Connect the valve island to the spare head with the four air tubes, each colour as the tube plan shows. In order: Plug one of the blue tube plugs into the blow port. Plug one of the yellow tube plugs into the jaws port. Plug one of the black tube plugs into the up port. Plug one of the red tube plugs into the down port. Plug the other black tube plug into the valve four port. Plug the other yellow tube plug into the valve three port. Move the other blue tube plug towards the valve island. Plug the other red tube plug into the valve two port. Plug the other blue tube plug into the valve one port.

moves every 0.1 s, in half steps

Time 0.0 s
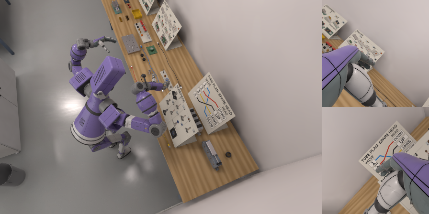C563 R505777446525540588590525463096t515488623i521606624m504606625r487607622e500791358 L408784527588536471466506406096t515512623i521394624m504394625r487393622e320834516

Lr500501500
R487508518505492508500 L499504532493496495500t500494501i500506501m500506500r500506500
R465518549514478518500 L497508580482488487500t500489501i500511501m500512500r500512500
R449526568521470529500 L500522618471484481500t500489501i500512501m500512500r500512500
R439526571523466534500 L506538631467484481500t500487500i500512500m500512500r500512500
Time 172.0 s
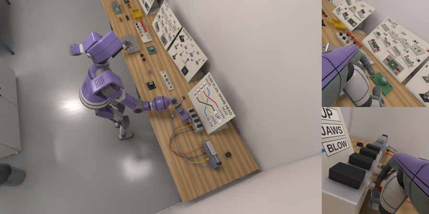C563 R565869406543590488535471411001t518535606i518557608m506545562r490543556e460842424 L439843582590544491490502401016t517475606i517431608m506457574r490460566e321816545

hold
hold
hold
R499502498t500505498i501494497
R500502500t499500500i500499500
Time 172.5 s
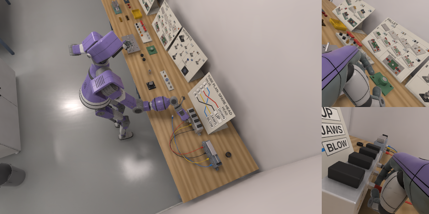C563 R565870406542590487536471411001t518535606i518557608m506545562r490543556e460842424 L439843582590544491490502401016t517475606i517431608m506457574r490460566e321816545

Rt500499500i500501500
Rt500498500i500502500
Rt500497500i500502500
Rt500497500i500503500
Rt499492500i498510499m500499504r500499504
R497494499i499509499m500499506r500497506
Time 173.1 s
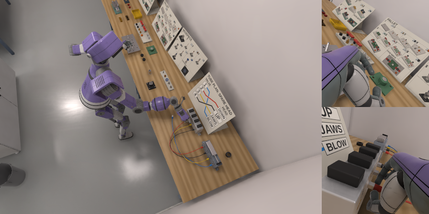C563 R564870406542590487535471411009t518530606i518562608m506545563r490543556e460842424 L439843582590544491490502401016t517475606i517431608m506457574r490460566e321816545

R482474502500498500500t499495500r500498508
R464456504501494502500m500500506
R446464505508478504500m500500506r500500504
R434480505514460507500e430530446
R431492505516450509500m500500503r500500502
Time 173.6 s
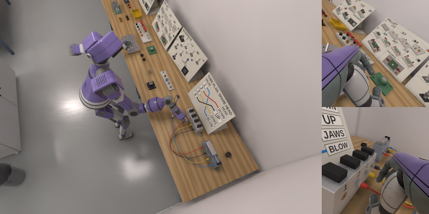C563 R553863407541591499550477417016t517525606i517569608m506544573r490540565e449847418 L439843582590544491490502401016t517475606i517431608m506457574r490460566e321816545

R433498508516448509500
R435500510518446509500
R435500510518446509500
R435504510518448509500
R435510510517450511500
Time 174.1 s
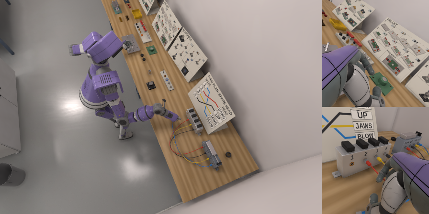C563 R535863411525592530585493448016t517525606i517569608m506544574r490540566e432849399 L439843582590544491490502401016t517475606i517431608m506457574r490460566e321816545

R445526508514460507500
R457542507511472505500
R473532503507486503500
R490512499503494501500
hold
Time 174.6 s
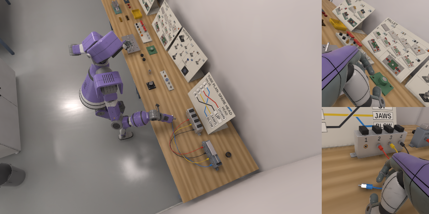C563 R524869413514590541595500469016t517525606i517569608m506544574r490540566e422847392 L439843582590544491490502401016t517475606i517431608m506457574r490460566e321816545

hold
R509508503501494502500
R519514504500486500500
R523518502500482500500
R523516502500482500500
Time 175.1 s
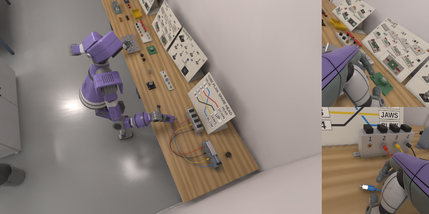C563 R527872414510590543597500477016t517525606i517569608m506544574r490540566e426845389 L439843582590544491490502401016t517475606i517431608m506457574r490460566e321816545

R521516503500482500500
R519518504500484500500
R516522506500488500500
R510526508500492500500t500502500i500497500
R504526509t500505500i500495500
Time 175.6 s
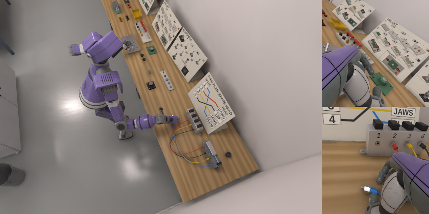C563 R532877415504590544600501490016t517525606i517568608m506544574r490540566e432843388 L439843582590544491490502401016t517475606i517431608m506457574r490460566e321816545

R502524511
R500514507i500495500
R499506503i500495500
Rt500501500
Rt500502500i500495500
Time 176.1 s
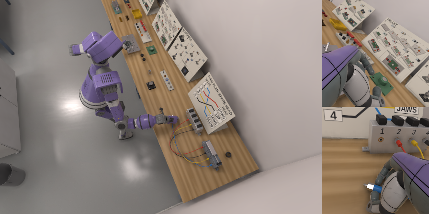C563 R532880416504590544600500490008t517530606i518561608m506544574r490540566e432844389 L439843582590544491490502401016t517475606i517431608m506457574r490460566e321816545

Rt500503500i500495500
Rt500504500
Rt500504501i501495501
Rt500501500i500499500
Rt500504498i501495497m500500498r500500498
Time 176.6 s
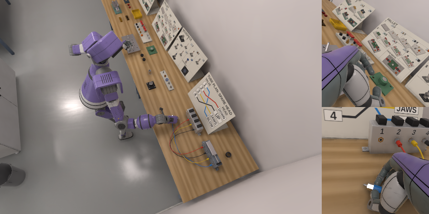C563 R532880416504590544600500490002t518533607i519557609m506544574r490540566e432844389 L439843582590544491490502401016t517475606i517431608m506457574r490460566e321816545

Rt501508495i502492494m500500497r500500497
Rt501510495i502491494m500500497
Rt501510496i502490495m500500497r500500497
R500502500m500500497r500500497
R500498500m500500497
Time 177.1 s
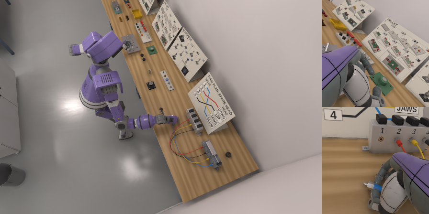C563 R532881416504590544600500490001t518534606i521556607m506544570r490541562e432844389 L439843582590544491490502401016t517475606i517431608m506457574r490460566e321816545

R503476501499506498500t501510495m500500497r500500497
R504448499498514497500t501508496i499491496m500500497
R508438497495522496500t501505497i499495497m500500497r500501497
R509444496494532494500t501504498i499495498m500500497r500501497
R514466496490540492500t501506497i501494497m500500497
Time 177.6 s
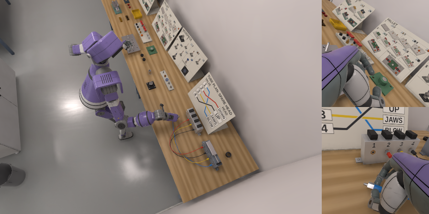C563 R534869416514591539597497474001t518534606i519556608m506544565r490541558e432845392 L439843582590544491490502401016t517475606i517431608m506457574r490460566e321816545

R516490494489546491500i501493496m500501498r500501498
R516500494489550491500t501508496i502492495
R516502494489550491500t501509495i502491495m500501499r500502499
R516504494489550491500t501510494i502490494
R517506496489550491500e514510560
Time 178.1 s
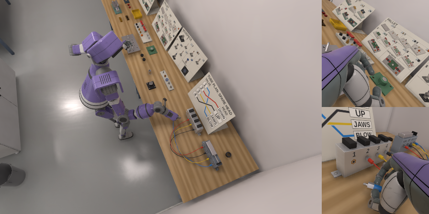C563 R539868413535592519575485436001t518534606i520556608m506545563r490543555e432852410 L439843582590544491490502401016t517475606i517431608m506457574r490460566e321816545

R517504496489550491500t501510495e523502538
R518504498487548492500e532496522
R523506499487546492500e544490516
R532506501490542492500e553486525
R540506509494526494500e552486528
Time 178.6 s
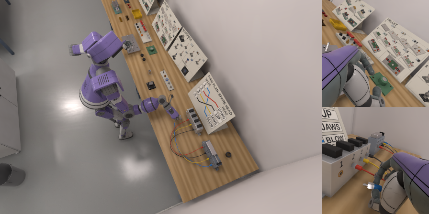C563 R545869411545589492539472412001t517534606i522556607m506545562r490544555e442850418 L439843582590544491490502401016t517475606i517431608m506457574r490460566e321816545

R540506517e544484512
R527504511t503507496i499493496e527488501
R508502502500500500500t502505497i498494497e511496498
R500502500i498495498
Rt501504498i499496498
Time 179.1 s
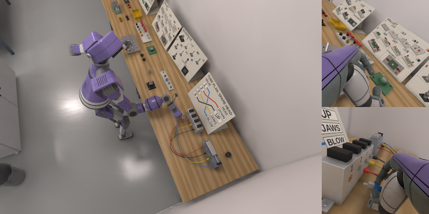C563 R551870413546588489535471411002t518534606i519556608m506545562r490544555e448848419 L439843582590544491490502401016t517475606i517431608m506457574r490460566e321816545

hold
Rt501504498
R501500502
R508500504499500503500
R517500508498500504500
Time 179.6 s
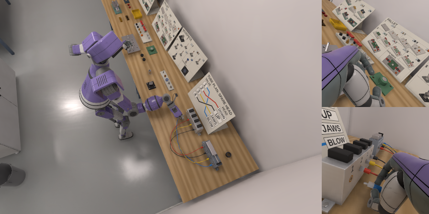C563 R552870414545589489536471411002t519534606i518557608m506545562r490544555e449848420 L439843582590544491490502401016t517475606i517431608m506457574r490460566e321816545

R521500510496500505500
R521500510497502507500
R516500506
R515498504
R512500504
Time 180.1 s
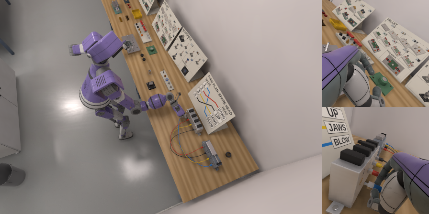C563 R557870416542590487536471411002t519534606i518557608m506545562r490544555e455845423 L439843582590544491490502401016t517475606i517431608m506457574r490460566e321816545

R511500505
R510500508
R511500509
R511500509t501505498i501494497
R512500511500498500500t501506497i502493496
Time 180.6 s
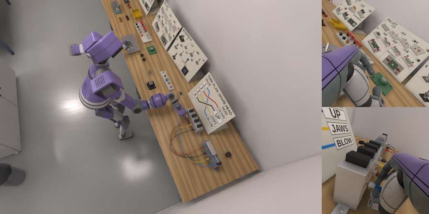C563 R559870417542590487536471411002t518535606i518557608m506545562r490544555e457844424 L439843582590544491490502401016t517475606i517431608m506457574r490460566e321816545

R515500512t501507497i502491496
R515498512t501507497i502490495
R514496514t502508496
R513496516t502509496i502489494
R509496513
